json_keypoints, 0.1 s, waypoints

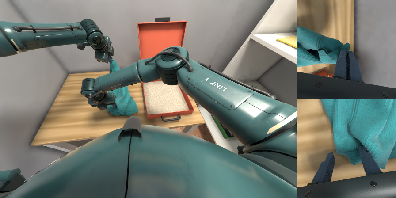R 436 172 62, 25 1 -97, 0 -100 -1, 50. L 654 141 221, 56 0 -83, 80 -26 54, 3. Base. Camera 103 -10 535, 60 -8 -80, -13 -99 0
{"right": {"points": [406.0, 170.2, 178.5, 435.6, 206.5, 62.6, 435.4, 136.7, 61.7]}, "left": {"points": [586.0, 141.8, 320.1, 663.0, 138.3, 227.4, 644.3, 144.5, 214.6]}, "base": [0.0, 0.0, 0.000]}

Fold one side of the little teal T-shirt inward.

{"right": {"points": [402.5, 156.7, 174.9, 434.9, 195.5, 60.5, 434.8, 124.8, 58.3]}, "left": {"points": [586.5, 141.0, 319.6, 661.9, 138.0, 225.7, 645.9, 143.3, 214.9]}}
